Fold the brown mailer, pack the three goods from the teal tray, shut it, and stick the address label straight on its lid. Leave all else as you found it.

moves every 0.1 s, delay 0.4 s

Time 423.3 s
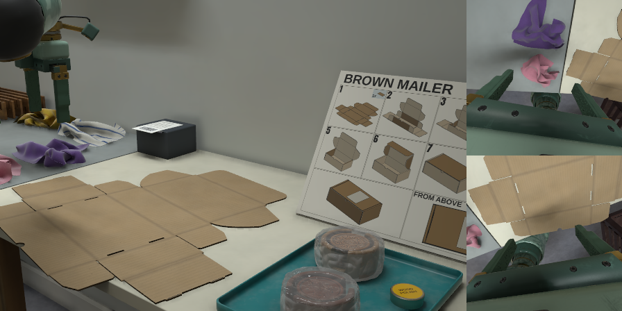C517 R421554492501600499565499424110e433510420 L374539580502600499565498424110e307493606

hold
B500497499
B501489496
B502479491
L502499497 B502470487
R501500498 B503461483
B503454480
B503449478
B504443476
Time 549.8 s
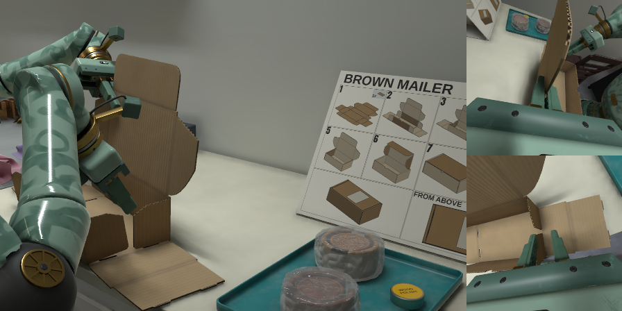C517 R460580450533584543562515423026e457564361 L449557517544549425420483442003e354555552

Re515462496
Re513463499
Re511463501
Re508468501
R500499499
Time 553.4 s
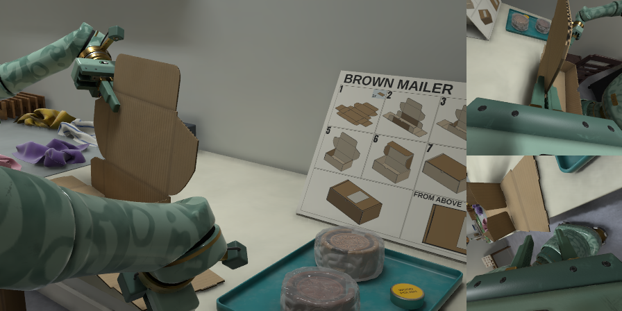C517 R472601416470570564543570443042e452532326 L449557517544549425420483442003e354555552

R496506507
R498502502
hold
hold
R500499500500500500493
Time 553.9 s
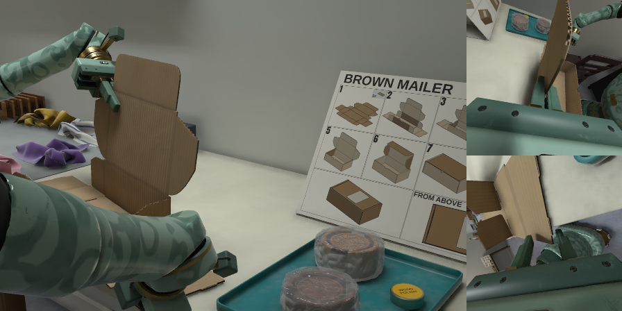C517 R469606422469570564543570444042e455536330 L449557517544549425420483442003e354555552

R499497500
R499495500
R500492500500500500493
R501489499
R500488500500500500496
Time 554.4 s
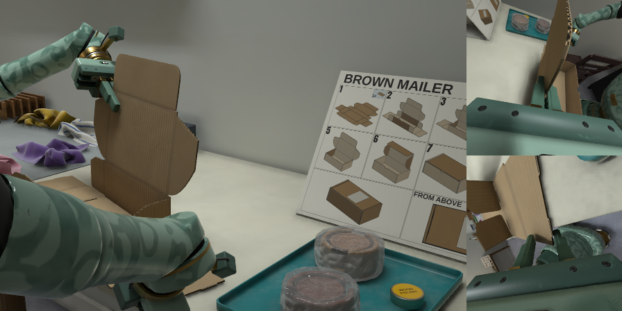C517 R469606423469570564543570443035e455536330 L449557517544549425420483442003e354555552

R500486500
R500484500500500500496
R499483501
R497483503500500500496
R496482504
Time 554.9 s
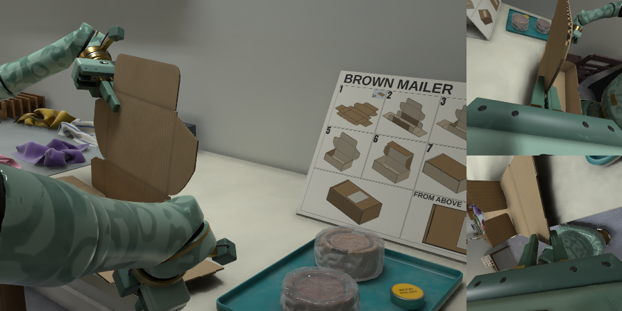C517 R469601422469571564543570443024e455534329 L449557517544549425420483442003e354555552

R495481505500499500496
R495482505
R495484506501500500496
R494486506
R495488505
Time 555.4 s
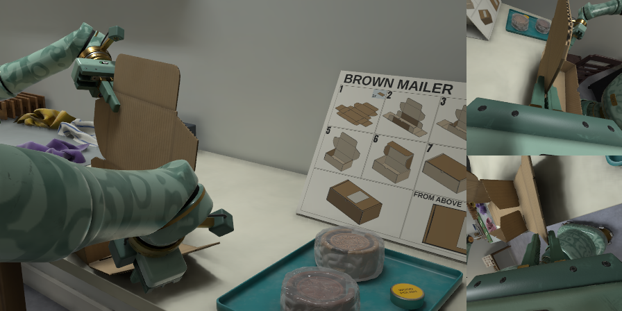C517 R468591424469571564544570443013e454530327 L449557517544549425420483442003e354555552

R496490505
R496491505
R497494504
hold
hold
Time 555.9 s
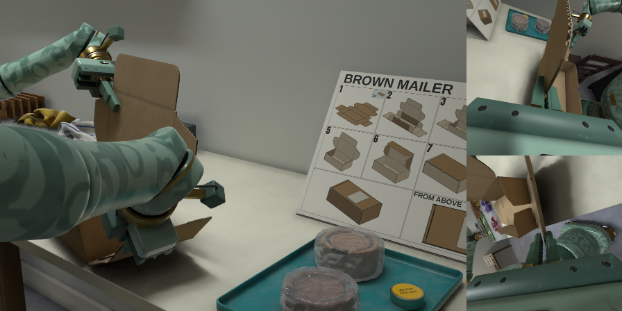C517 R465584427469570564544570444008e454528327 L449557517544549425420483442003e355555552

hold
R500500499500500500492
R500501498
hold
hold
hold
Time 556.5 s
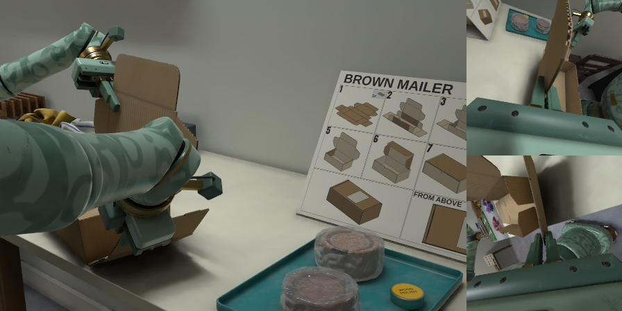C517 R465583428469570564543570444003e455528327 L449557517544549425420483442003e354555552

R497497501497500498500
R495493503495499496500
R493490507492499494500
R492488509490499492500
R491488510489499491500
R491488511489499492500e515488520
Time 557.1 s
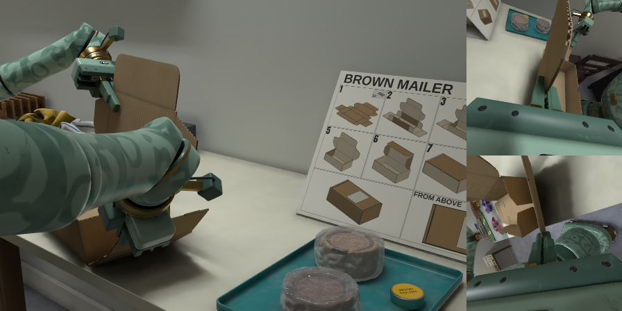C517 R464583428470572563544569442002e455528327 L449557517544549425420483442003e355555552

R490488511489499492500
R490488511489499491500
R491490512489499492500
R491491513489499492500
R490493512489499491500
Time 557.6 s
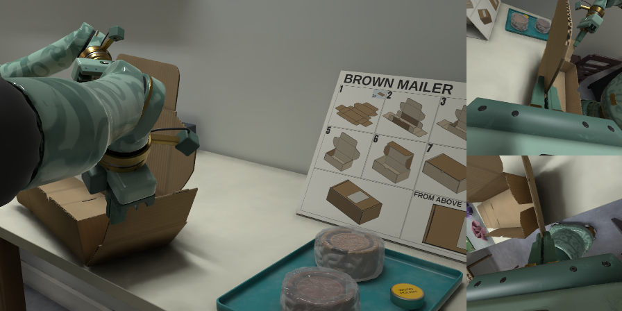C517 R461577433482586548553549431002e461523334 L449557517544549425420483442003e354555552

R490493511489499491500
R490494512489500491500
R489494513489500491500
R489494513489499491500
R490495512489499491500
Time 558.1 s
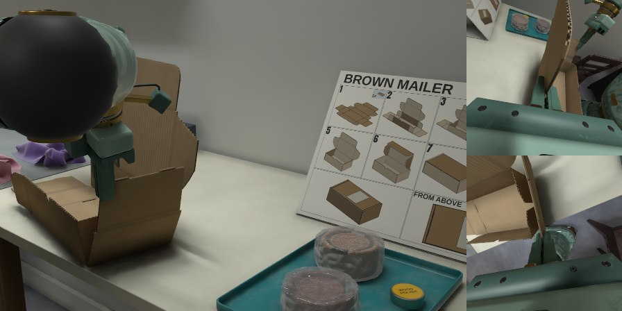C517 R455571440499597525559521422002e471514357 L449557517544549425420483442003e354555552

R490497512489499492500
R489498513489499492500
R490498513490499492500
R491499513492499492500
R493500510494499494500
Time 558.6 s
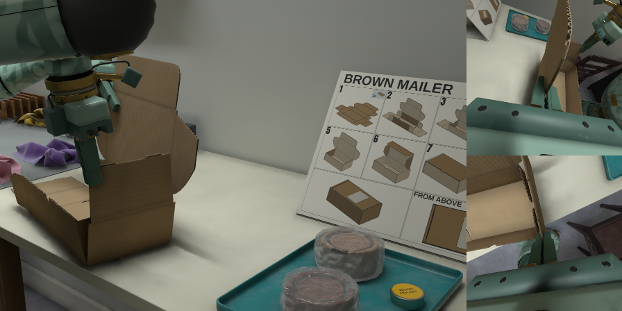C517 R450569446513599506560497420002e473504377 L449556517545548425420483442003e354555552

R495500506496499496500
R497499503498500498500
hold
hold
R499499500
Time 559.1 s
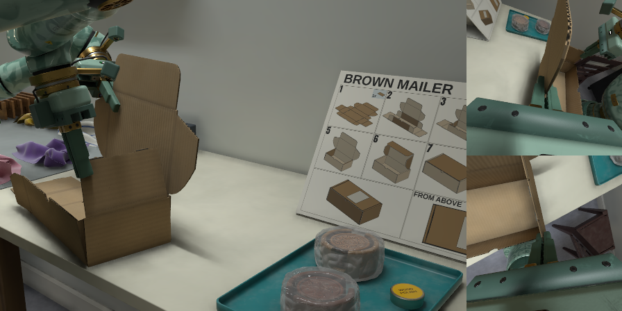C517 R445569453527596488559474423002e468494400 L449557517545548425421483442003e354555552

hold
hold
hold
hold
hold
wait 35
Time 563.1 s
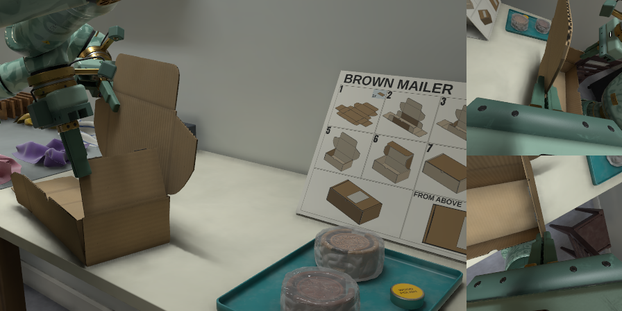C517 R445569454528595486558472423002e466494403 L449556517544549425420483442003e354555552

R502499497504499502500
R505499493508499505500
R508498487511499508500
R511499484513499510500
R512500483514500511500
R511502483514500511500
R512504484515500511500
R513505484515500511500
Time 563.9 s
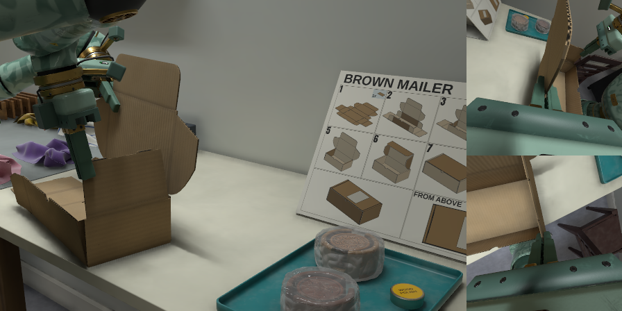C517 R447569450519598499560488421002e471498391 L449557517544548425420483442003e354555552

R512506484515500512500
R511507485514500512515 L500499500501500500500
R510509485514500512514
R509510485515500511519
R508510486514500510500
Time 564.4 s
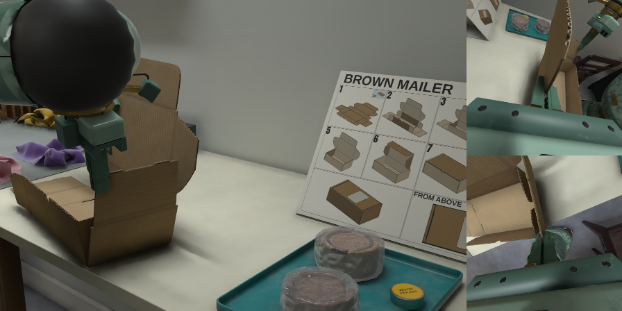C517 R454571441498596528559523423002e471513357 L449557517544549425420483442003e354555552

R507508488512500509508
R506506492510500507500
R505505494507500505500
R502503497503500503500
R500501499501500501500
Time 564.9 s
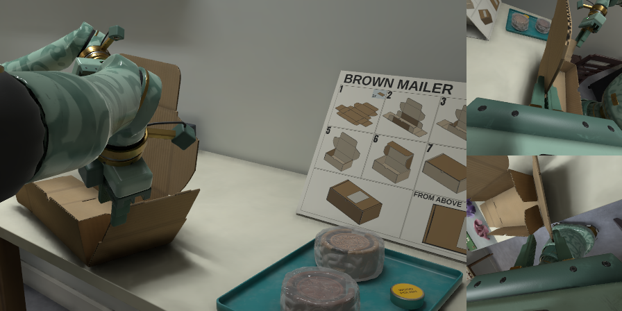C517 R460576432477581554550557435040e459524332 L449556517544549425420483442003e354555552

hold
hold
R502495496
R504490492500500500506
R506486489
R509487487501500501508
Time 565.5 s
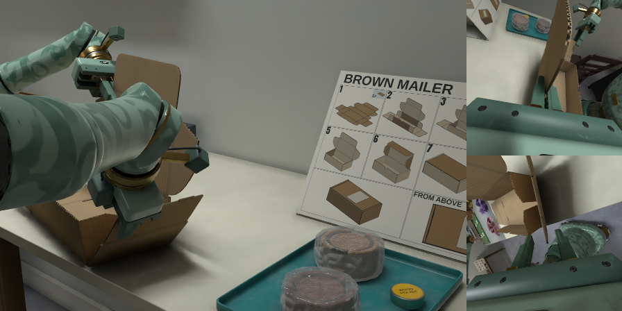C517 R462578431473576559547564439040e456525329 L449556517544549425420483442003e354555552

R512497489504501502500
R514508492507502503508
R517514493509502504500
R519515493509502504508
R519515494508502503500
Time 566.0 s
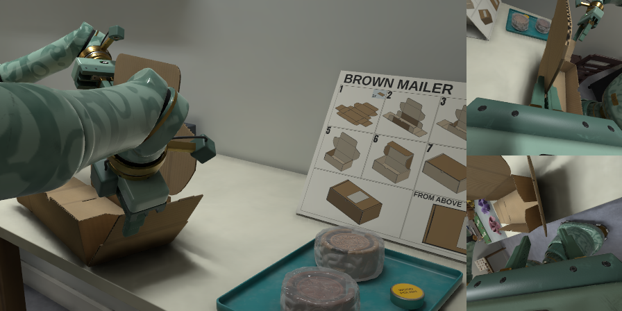C517 R465573425473575560546565440054e453523325 L449556517544549425420483442003e354555552

R517515498507502503500
R513514508506502503500
R510513518504501502500
R508512521503501501500
R506511520503501501500
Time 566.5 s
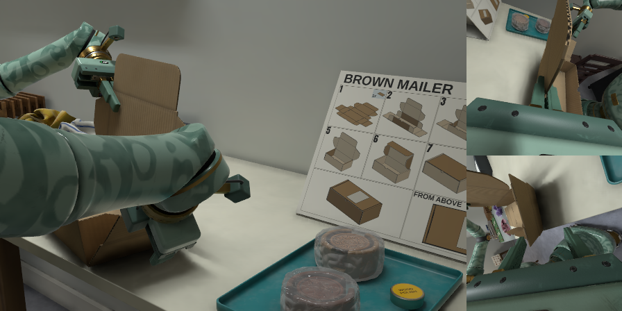C517 R475580422470563572539577449070e452528325 L449556517544549425420483442003e354555552

R503508515502501501500
R501506510501501501500
R500503505
hold
hold
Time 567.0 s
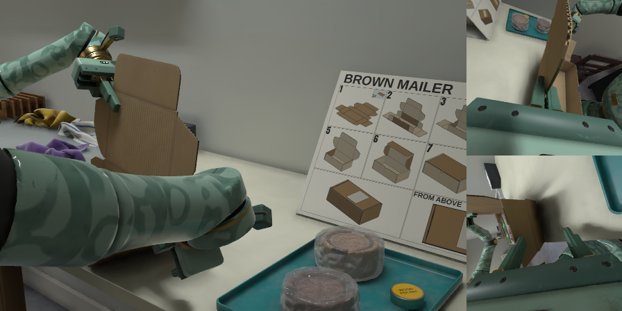C517 R480587430469556577536582455070e457534332 L449557517544549425420483442003e354555552

R500499500
hold
R498497502
R495494504
R493492507500499500500
R492491509
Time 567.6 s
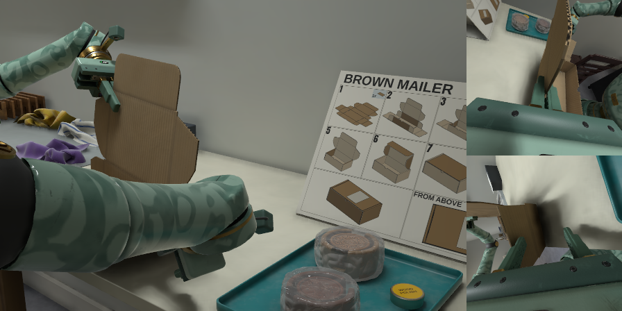C517 R480589433469555578535582455070e458535334 L449556517544549425420483442003e354555552

R490490511499499500500
R490489511499499500500
R491489511499499500500
R491490512499499500500e507494507
R490491514499498501500
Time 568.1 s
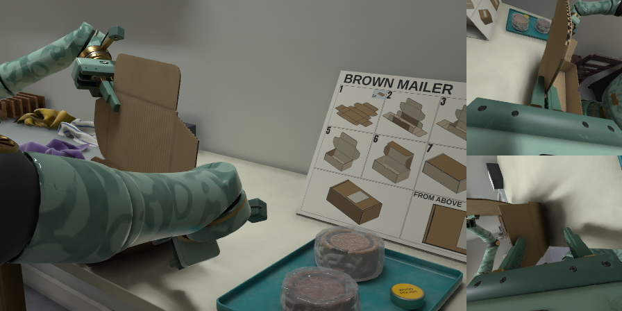C517 R477585437469556577535582455070e459534335 L449557517544549425420483442003e354555552

R490493514499498501500
R490494513499498500500
R489495512499498500500
R488496512499499501500
R488496512499499501500
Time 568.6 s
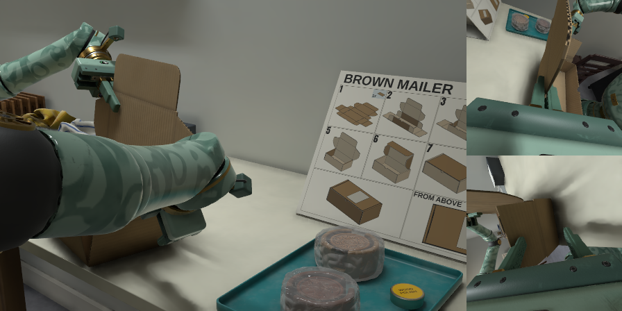C517 R472580444466557575536581454070e462532339 L449557517544549425420483442003e355555552

R488497512498498500500
R488499512498498500500
R489501513498498500500
R489503513498498500500
R489504512498498500500
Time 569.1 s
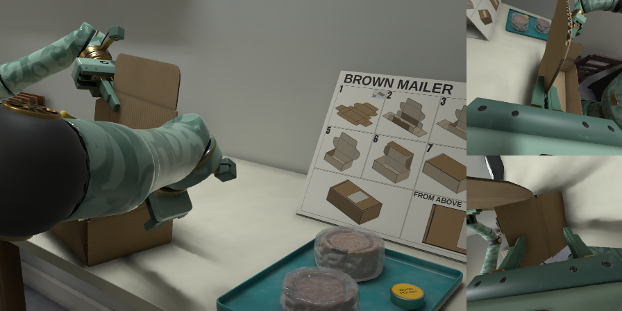C517 R467578450464558573536581453070e465532343 L449556517544549425420483442003e355555552

R490503512498498500500
R491503511497497500500
R492503509496497499500
R493503507495498498500
R495503506494498498500e506490515
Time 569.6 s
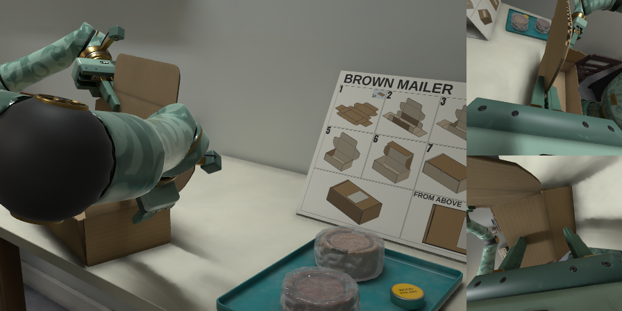C517 R461579458461561569538579451070e468532350 L449556517544549425420483442003e355555552

R497504505494498498500
R498505504495499497500 L500500499
R498506503495499497500
R497507503494498498500
R497508503494499498500
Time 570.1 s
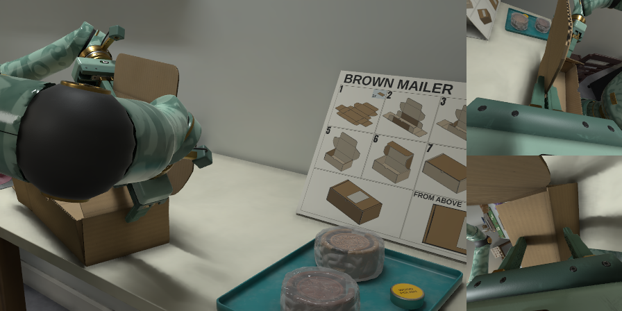C517 R457581462459567562541574447070e471530358 L449556517544549425420483442003e355555552

R497508504495499497500
R498508503496499497500
R498508503496500497500
R498507502497500498500
R498504501498500499500
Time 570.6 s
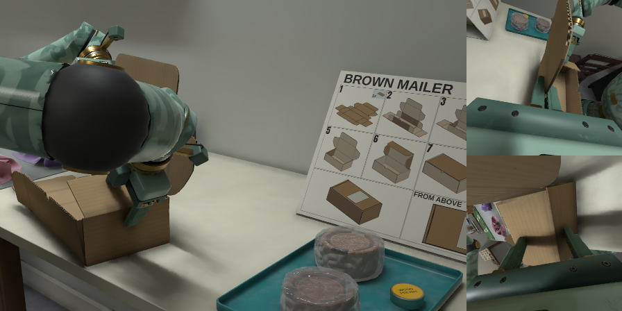C517 R456584464461575553546566441071e473527364 L448556517544549425420483442003e355555552

hold
hold
R499503500499500498500
R499505500497500497496
R499505500495500497500
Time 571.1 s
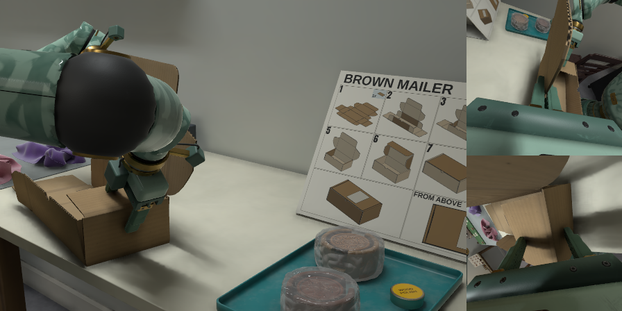C517 R456588465464580548549560436071e473525369 L448556517544549425420483442003e355555552

R499504500495500496494
R498506500495500496500
R498506500495500496490
R498507499494500496500
R498506499494499496496
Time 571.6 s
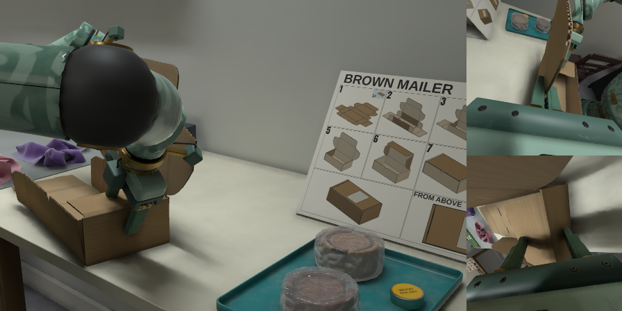C517 R456589465467584544551555433067e474524371 L448556517544549425420483442003e355555552

R499506499494499496500
R500506499495500496492
R500506499494500496500
R500505500494500496494
R501504499495500496500
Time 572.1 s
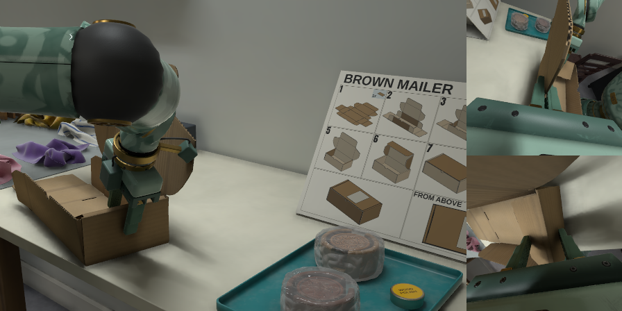C517 R456592464475591534555542428052e474520376 L448556517544550425420483442003e355555552

R501504499495499496493
R501504498495499496500
R500504499495500496494
R501504498495500496500
R500503499496500497495
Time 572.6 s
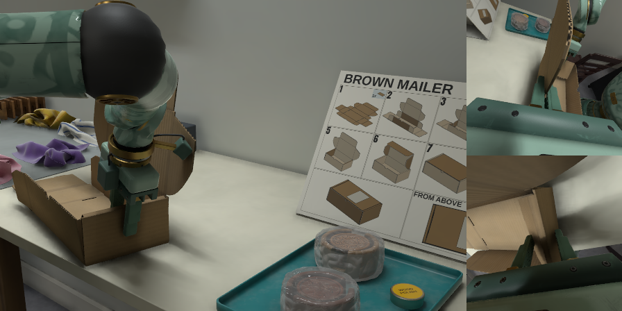C517 R457594463483596524558529424040e474516383 L448556517544550425420483442003e355555552

R500503498496500497500
R500503499496499497494
R501502499496499497500
R500502499496500497500
hold
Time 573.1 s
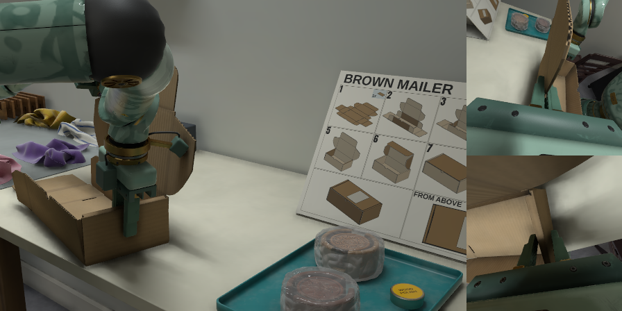C517 R457595462491599513559515421026e474512390 L448556517544550425420483442003e355555552

hold
R500500500
R500500500500500500504
hold
R500500500500500500490
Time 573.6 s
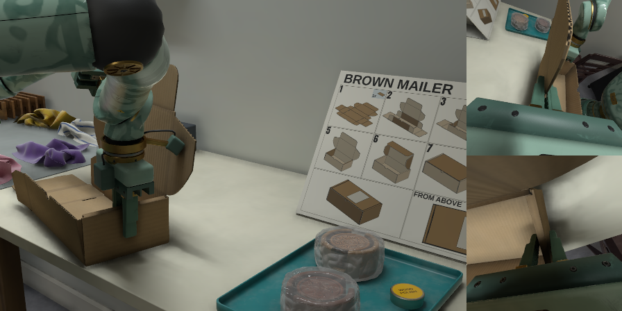C517 R458596462496600506560507420021e473511393 L448556517544549425420483442003e355555552

R500500499499499499490
R500501500497499498491
R500501500497500497500
R500501500498500498494
R500501499498500499495
